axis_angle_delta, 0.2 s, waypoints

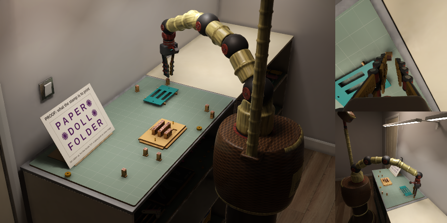R 706 -441 995, -1 0 -100, -47 -88 0, 19. Base. Camera -510 1759 2228, 42 -75 -51, -87 -49 0

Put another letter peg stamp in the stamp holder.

position: 0.0 0.2 0.0
base: 0.0 0.0 0.0
